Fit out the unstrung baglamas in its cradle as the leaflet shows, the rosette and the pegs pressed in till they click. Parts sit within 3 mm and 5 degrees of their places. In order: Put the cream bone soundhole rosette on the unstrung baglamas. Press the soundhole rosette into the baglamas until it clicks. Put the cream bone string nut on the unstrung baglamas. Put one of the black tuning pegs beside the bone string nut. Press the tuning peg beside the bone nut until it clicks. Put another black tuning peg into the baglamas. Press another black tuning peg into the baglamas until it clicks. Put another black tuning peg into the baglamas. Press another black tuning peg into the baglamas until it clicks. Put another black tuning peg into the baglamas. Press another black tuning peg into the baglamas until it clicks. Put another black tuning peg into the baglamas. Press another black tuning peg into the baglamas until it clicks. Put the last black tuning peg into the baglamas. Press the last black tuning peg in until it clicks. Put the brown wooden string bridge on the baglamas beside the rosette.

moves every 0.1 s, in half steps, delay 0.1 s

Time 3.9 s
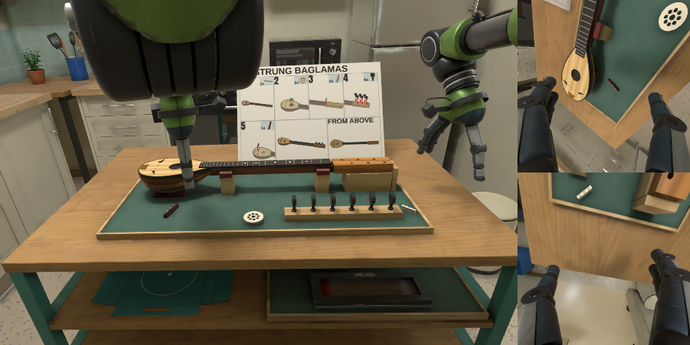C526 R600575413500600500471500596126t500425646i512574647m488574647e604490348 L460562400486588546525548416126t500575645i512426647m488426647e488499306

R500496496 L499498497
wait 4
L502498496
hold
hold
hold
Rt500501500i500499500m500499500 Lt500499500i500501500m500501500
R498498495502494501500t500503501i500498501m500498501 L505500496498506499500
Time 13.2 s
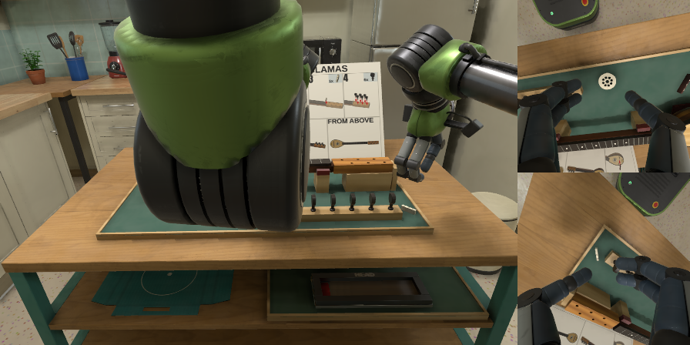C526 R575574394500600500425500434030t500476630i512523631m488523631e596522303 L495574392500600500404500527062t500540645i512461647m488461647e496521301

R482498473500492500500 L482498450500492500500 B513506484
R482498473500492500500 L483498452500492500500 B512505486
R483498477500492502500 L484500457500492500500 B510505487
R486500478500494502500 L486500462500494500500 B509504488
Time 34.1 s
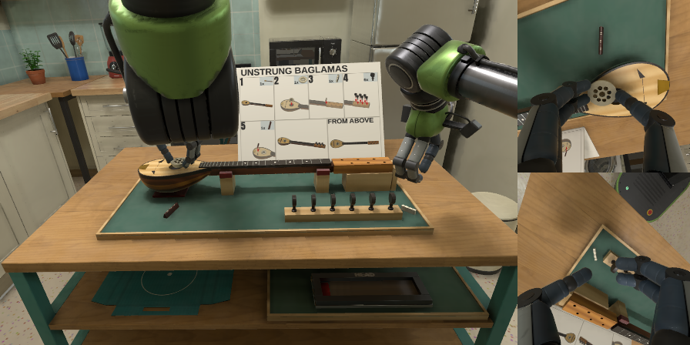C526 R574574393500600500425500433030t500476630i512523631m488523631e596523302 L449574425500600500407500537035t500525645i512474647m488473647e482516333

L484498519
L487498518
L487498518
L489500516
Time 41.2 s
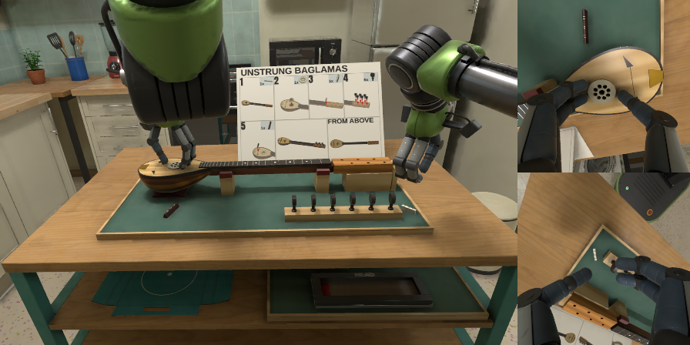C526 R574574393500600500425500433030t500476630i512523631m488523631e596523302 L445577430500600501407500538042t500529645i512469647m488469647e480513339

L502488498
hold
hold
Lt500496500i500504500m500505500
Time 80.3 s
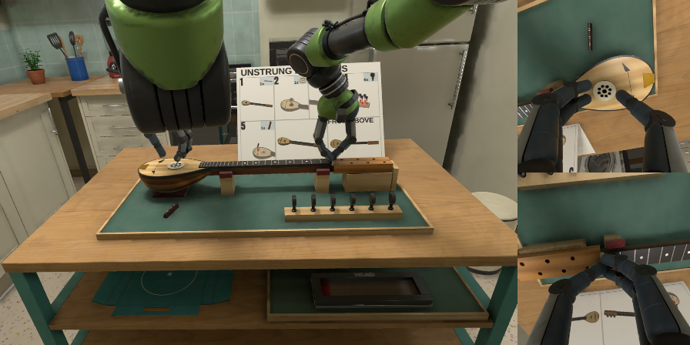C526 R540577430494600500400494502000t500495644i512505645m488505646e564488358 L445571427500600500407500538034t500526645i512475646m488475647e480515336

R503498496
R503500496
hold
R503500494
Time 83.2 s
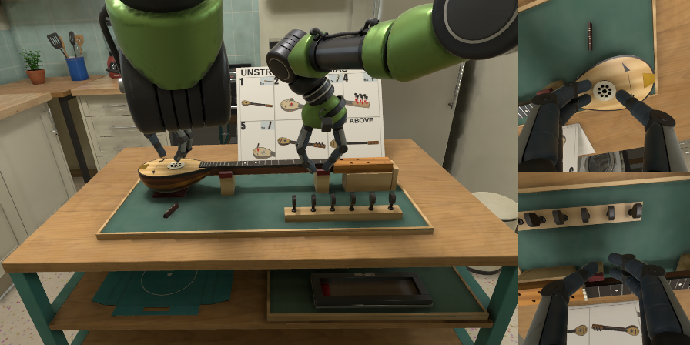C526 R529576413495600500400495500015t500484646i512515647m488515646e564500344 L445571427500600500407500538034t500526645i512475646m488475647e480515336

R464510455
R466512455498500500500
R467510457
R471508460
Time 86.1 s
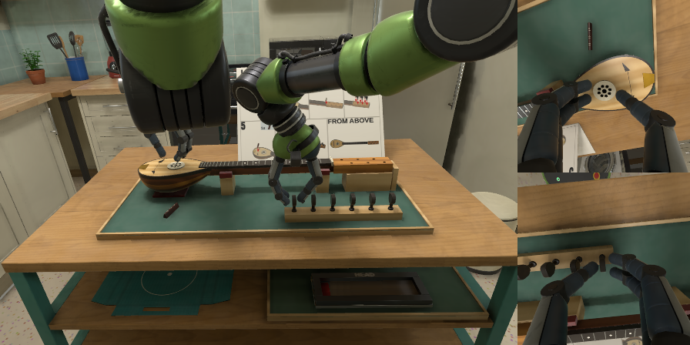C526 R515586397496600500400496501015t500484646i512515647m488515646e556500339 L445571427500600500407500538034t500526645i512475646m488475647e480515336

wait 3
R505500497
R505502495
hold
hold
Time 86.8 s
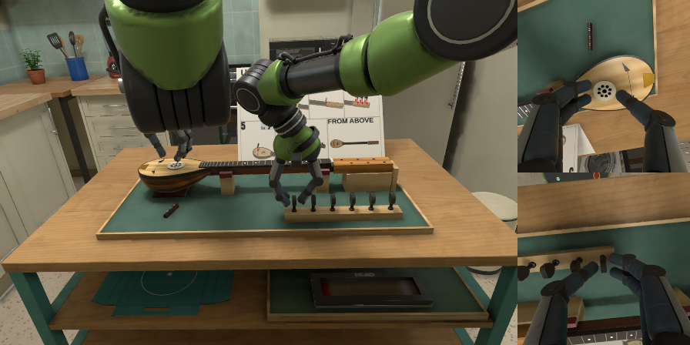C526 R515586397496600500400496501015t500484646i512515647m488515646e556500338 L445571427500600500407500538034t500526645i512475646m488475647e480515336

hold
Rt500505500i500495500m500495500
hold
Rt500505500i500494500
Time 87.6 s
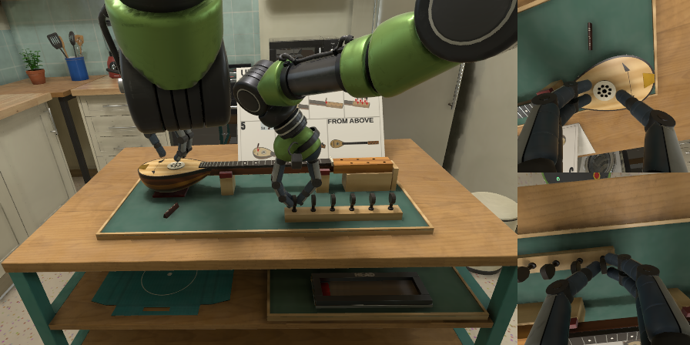C526 R515586397496600500400496501005t500488646i512510648m488510647e556500338 L445571427500600500407500538034t500526645i512475646m488475647e480515336

Rt500509496i500496497m500497498
Rt500508497m500496498
R502498498i500495498m500495498
hold
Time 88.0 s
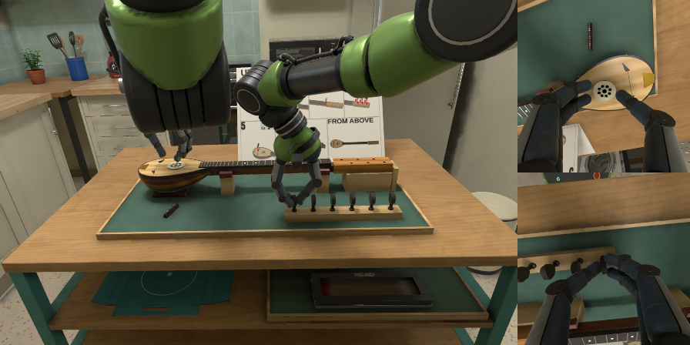C526 R515587397496600500400496501004t500490645i512510647m488511647e556500338 L445571427500600500407500538034t500526645i512475646m488475647e480515336

hold
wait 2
R502492498
R502486498
R502482498
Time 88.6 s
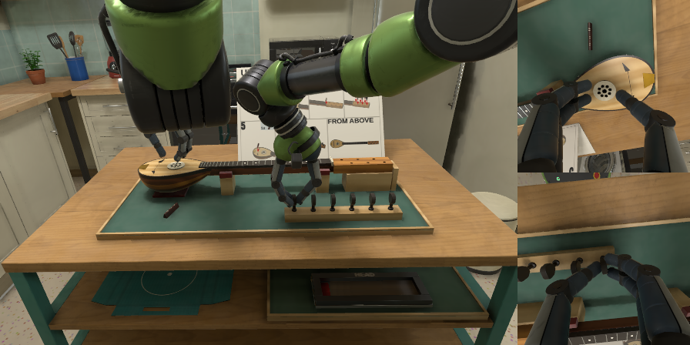C526 R515586397496600500400496501003t500490645i512510647m488511646e556500339 L445571427500600500407500538034t500526645i512475646m488475647e481515336

R503480496
R503478496
R502476498
R504476501500498500500
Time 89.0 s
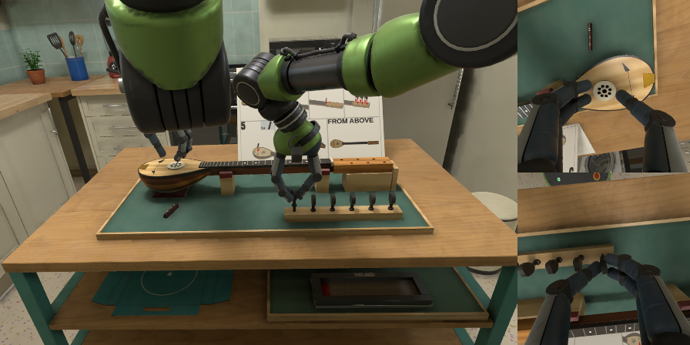C526 R515583397496600500400496501003t500490645i512510647m488511646e557501337 L445571427500600500407500538034t500526645i512475646m488475647e480515336

R503476505502494500500
R504480511500486500500
R505480519500476500500
R507480528500470500500
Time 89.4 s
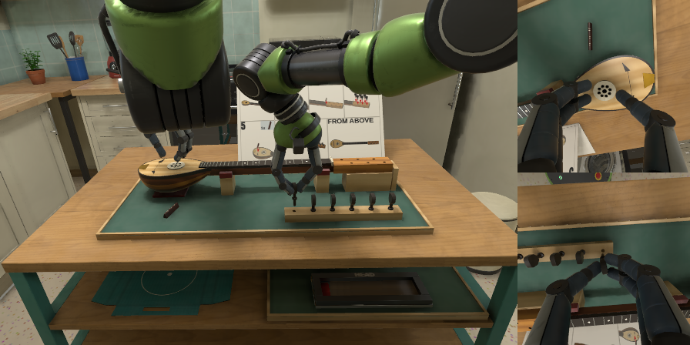C526 R515580399496600500400496496003t500490645i512510647m488511646e558502337 L445571427500600500407500538034t500526645i512475646m488475647e480515336

R511480530500464500500
R515478529502464500500
R517476528502464500500
R520474526502466500500
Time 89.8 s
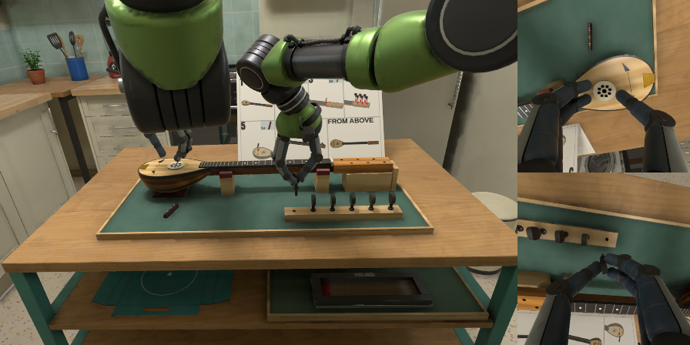C526 R517576404496600499403495476003t500490645i512510647m488511646e559502337 L445571427500600500407500538034t500526645i512475646m488475647e480515336

R521474528500464500500
R526474527500464500500
R528472527500464500500
R529472528502462500500
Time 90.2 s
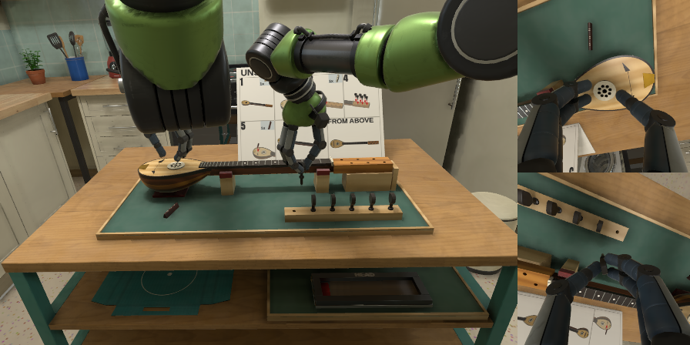C526 R521572409496600498411495454003t500490645i512510647m488511646e563505337 L445571427500600500407500538034t500526645i512475646m488475647e480515336

R531472528502462500500
R534476527502462500500
R536478527502462500500
R537482529500462500500
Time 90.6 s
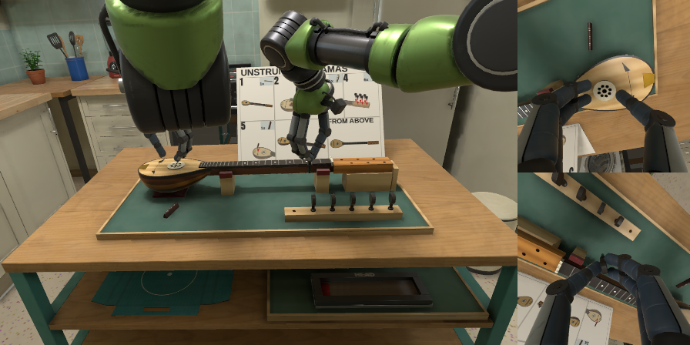C526 R525568414496600497422495438003t500490645i512510647m488511646e566507336 L445571427500600500407500538034t500526645i512475646m488475647e480515336

R538484527500462500500
R537484529502464500500
R536488527502464500500
R534492527502466500500
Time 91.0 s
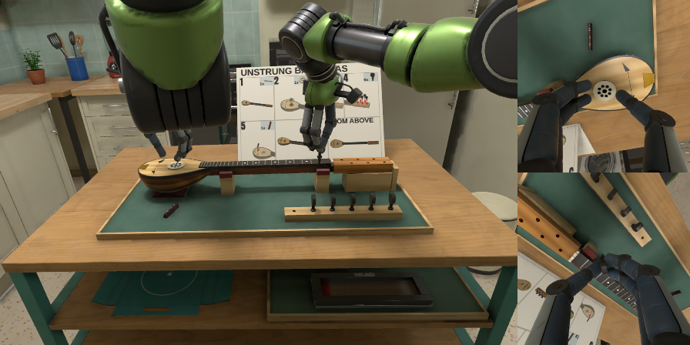C526 R531565419497600497437495422003t500490645i512510647m488511646e570509335 L445571427500600500407500538034t500526645i512475646m488475647e480515336

R532496524500466500500
R532498524500468500500t500506498m500494498
R530500524502468500500
R532502524502470500500
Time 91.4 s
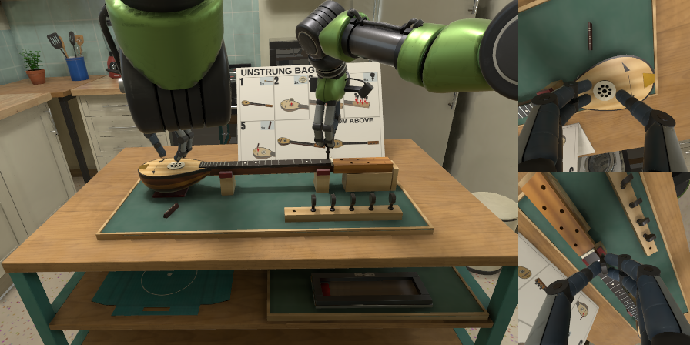C526 R537565423498600496453495412003t500490645i512510647m488511646e574510335 L445571427500600500407500538034t500526645i512475646m488475647e480515336

R533502522502472502500
R531504520500472502500
R530504516500474502500
R528504515500476500500
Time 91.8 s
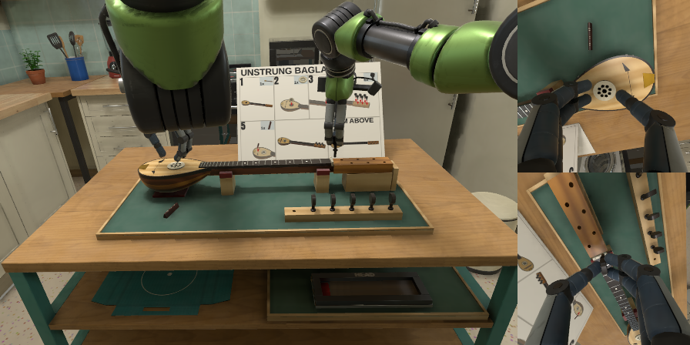C526 R541566428498600496469495405003t500490645i512510647m488511646e577511336 L445571427500600500407500538034t500526645i512475646m488475647e480515336

R528504513500478500500
R526504513500478500500
R522504512502480500500
R515502509
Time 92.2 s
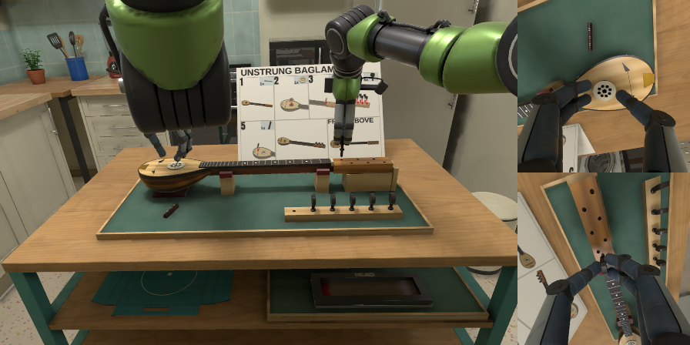C526 R546567430499600495482495402003t500490645i512510647m488511646e579511336 L445571427500600500407500538034t500526645i512475646m488475647e480515336

hold
R504498499500498500500
hold
hold
R502498498
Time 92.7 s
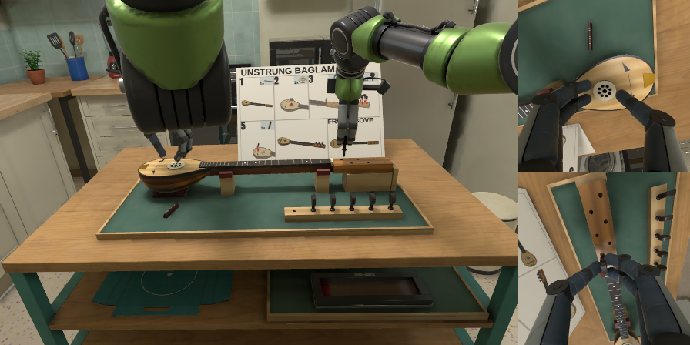C526 R547567431499600495486495401003t500490645i512510647m488511646e580511337 L445571427500600500407500538034t500526645i512475646m488475647e480515336

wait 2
R500502500500498502500
R498506502
R497508504500496500500
R495508503
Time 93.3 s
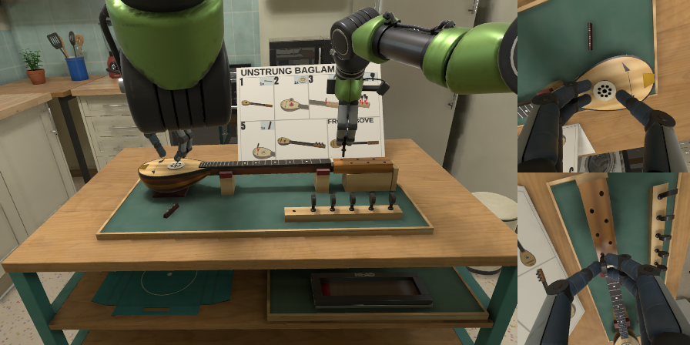C526 R547568432498600495487495401003t500490645i512510647m488511646e580511337 L445571427500600500407500538034t500526645i512475646m488475647e480515336

R498506500
hold
hold
hold
hold
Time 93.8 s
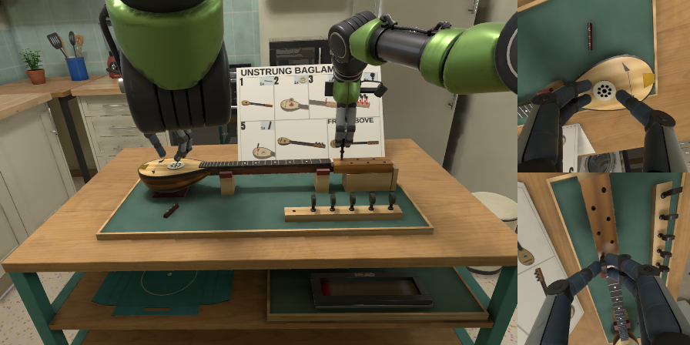C526 R546569432499600495488495401003t500490645i512510647m488511646e580510338 L445571427500600500407500538034t500526645i512475646m488475647e480515336

hold
R503502496
hold
R503504496
R503504496
R503504496
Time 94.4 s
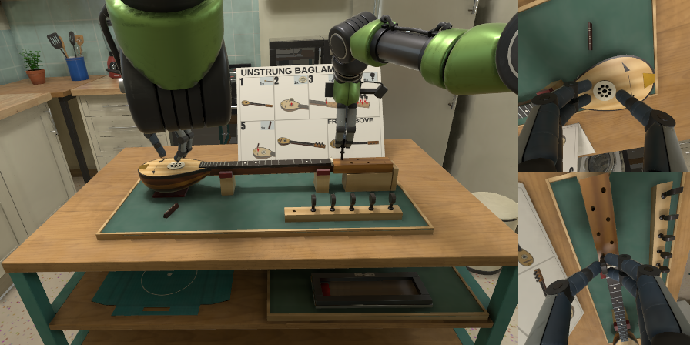C526 R546569432499600495488495401003t500490645i512510647m488511646e580510337 L445571427500600500407500538034t500526645i512475646m488475647e480515336

R503504496
R500504498
R500504498
R500504498
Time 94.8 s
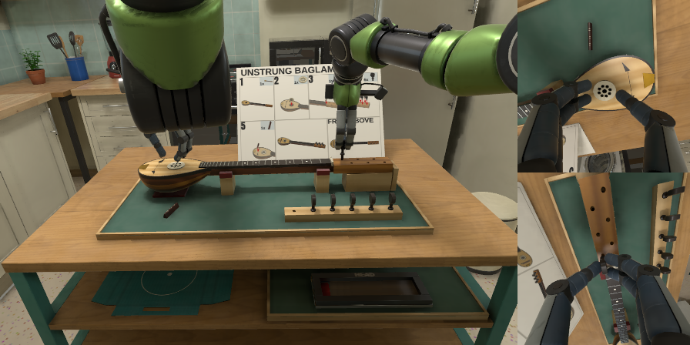C526 R546570432499600495488495401003t500490645i512510647m488511646e580511337 L445571427500600500407500538034t500526645i512475646m488475647e480515336

R502504498
R502506498
hold
hold
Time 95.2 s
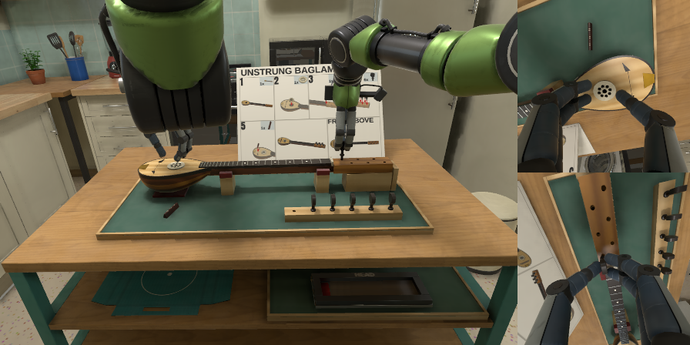C526 R546571432499600495488495401003t500490645i512509646m488511646e580510338 L445571427500600500407500538034t500526645i512475646m488475647e480515336

R502498498
Ri500496499m500493497
hold
hold
hold
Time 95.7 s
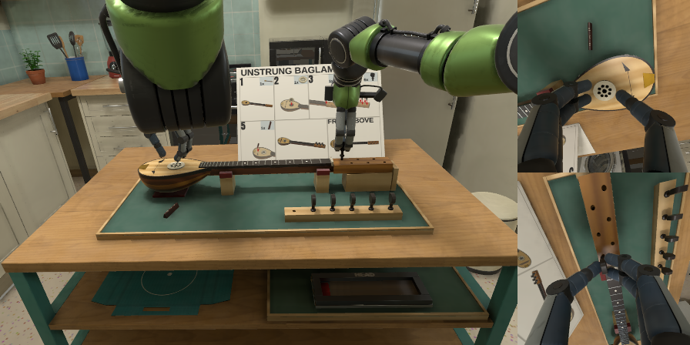C526 R546571432499600495488495401003t500490645i512510647m488510646e580510338 L445571427500600500407500538034t500526645i512475646m488475647e480515336

hold
hold
R500500498
hold
R500504498
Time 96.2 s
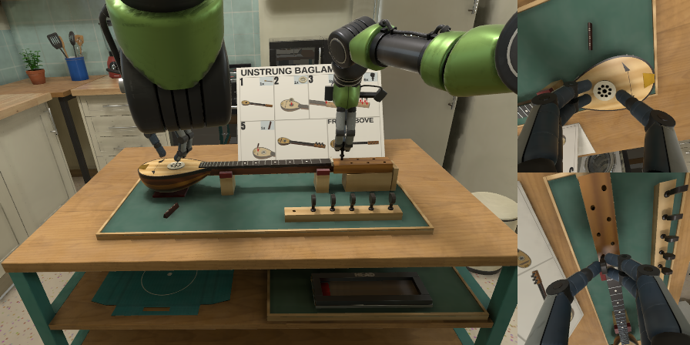C526 R546571432499600495488495401003t500490646i512510647m488510646e580510338 L445571427500600500407500538034t500526645i512475646m488475647e480515336

hold
R503506496
R503506496
R503506496
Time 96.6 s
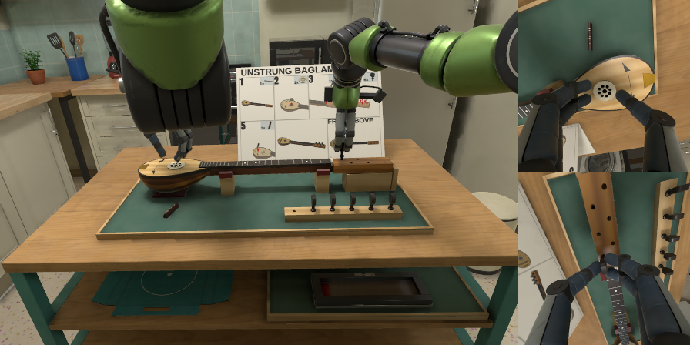C526 R546572432499600495488495401003t500490646i512510647m488510646e580510338 L445571427500600500407500538034t500526645i512475646m488475647e480515336

R503506496
R503506496
R502508498
R502510498
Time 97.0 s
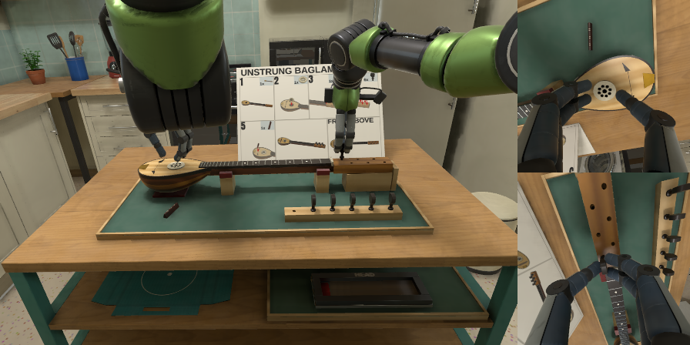C526 R546572432499600495488495401003t500490645i512510647m488510646e580510338 L445571427500600500407500538034t500526645i512475646m488475647e480515336

R502510498
R504510499
Ri500494498m500498499
hold
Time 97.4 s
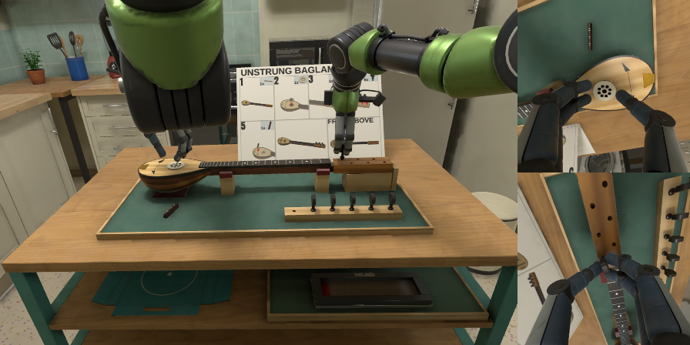C526 R546574432499600495488495401000t500492645i512510647m488507645e580510338 L445571427500600500407500538034t500526645i512475646m488475647e480515336

hold
hold
hold
hold
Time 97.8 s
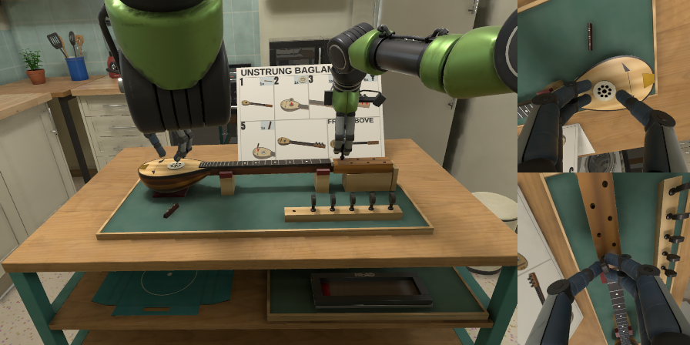C526 R546574432499600495488495401000t500492645i512510647m488507645e580510338 L445571427500600500407500538034t500526645i512475646m488475647e480515336

R503502496500504500500
R503500496500508500500
R503498496500518500500i500493497m500499500
R503498496500526500500
R503500496500530500500
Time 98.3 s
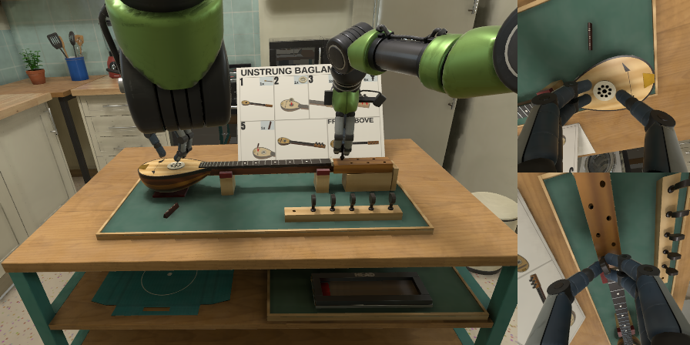C526 R546574432499600495484495401000t500492645i512510647m488507645e579510338 L445571427500600500407500538034t500526645i512475646m488475647e480515336

R502500498500528500500
R502500498500520500500
hold
hold
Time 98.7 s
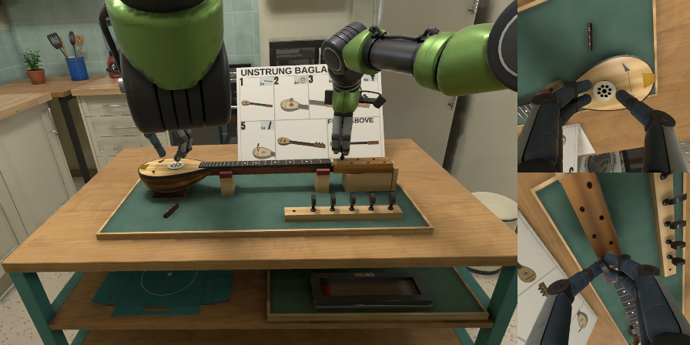C526 R546574432498600496469495405000t500492645i512509646m488508645e578509339 L445571427500600500407500538034t500526645i512475646m488475647e480515336

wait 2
Rt500502499i500497499m500499500
Rt500500501i500499500m500500501
Rt500498500i500502500m500502500
Rt500497500i500503500m500503500
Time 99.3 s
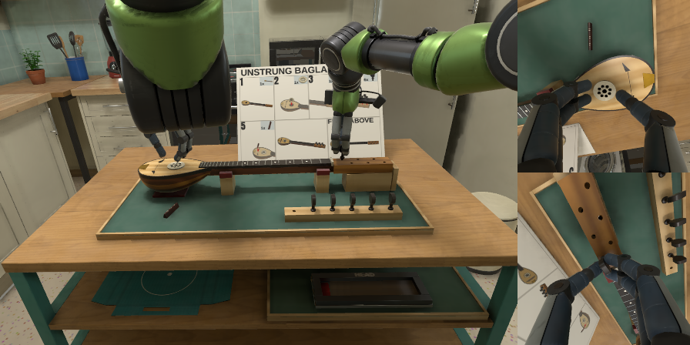C526 R546574432498600495467495406001t500491645i512510647m488508646e578509340 L445571427500600500407500538034t500526645i512475646m488475647e480515336

Rt500496500i500504500m500505500
Rt500493500i500505500m500506500
Rm500506501
Ri500503500m500504501
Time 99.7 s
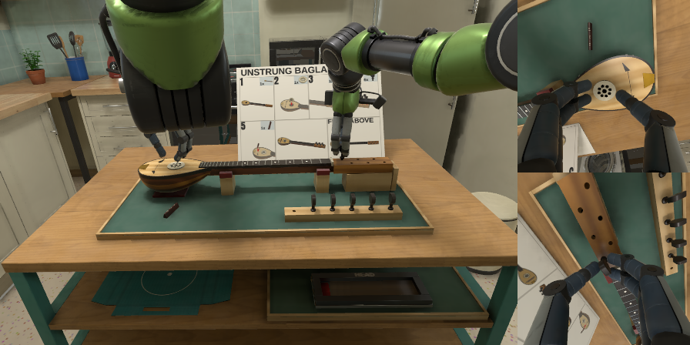C526 R546574432498600495467495406011t500485645i512514647m488513646e578509339 L445571427500600500407500538034t500526645i512475646m488475647e480515336

hold
hold
R502496498500496500500
R502496498500486500500
R503494496500476500500
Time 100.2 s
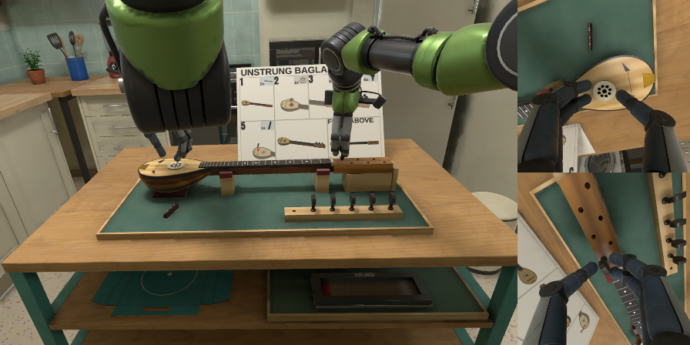C526 R546574432498600495469495405016t500483645i512516647m488516647e578509339 L445571427500600500407500538034t500526645i512475646m488475647e480515336

R505494495500468500500m500501500
R505492495502462500500
R505492495502460500500
R505492497502462500500
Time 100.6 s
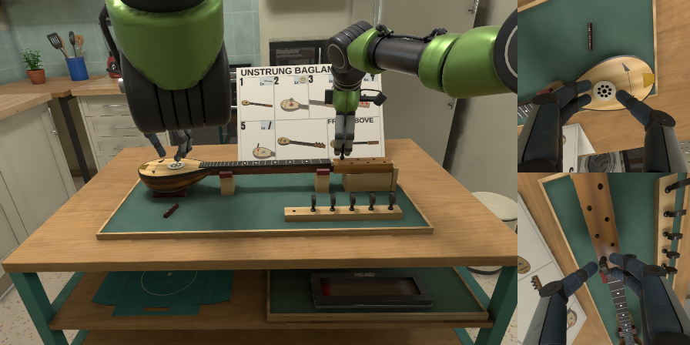C526 R546573432499600495486495401016t500483645i512516647m488516647e579510338 L445571427500600500407500538034t500526645i512475646m488475647e480515336

R505494497500466500500
R502494498500474500500
hold
hold
